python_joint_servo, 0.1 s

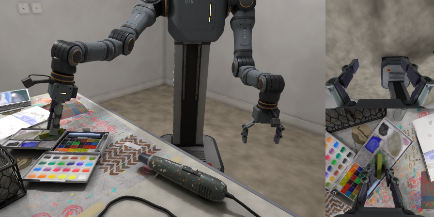R joints 55 22 41 0 -82 38, 670 -485 794, 20 -27 -94, -81 -59 0, 26. L joints 21 0 78 0 -100 0, 532 216 661, 0 0 -100, 0 -100 0, 106. Torso joints 610. Camera 1293 -126 1140, -91 -3 -41, -3 100 0
right.servo_j([0.953, 0.375, 0.724, 0.005, -1.432, 0.665])
right.gripper.move(0.026)
left.servo_j([0.374, 0.000, 1.365, -0.001, -1.738, 0.000])
left.gripper.move(0.106)
torso.move(0.610)

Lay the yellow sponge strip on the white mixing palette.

right.servo_j([0.954, 0.378, 0.742, 0.006, -1.451, 0.663])
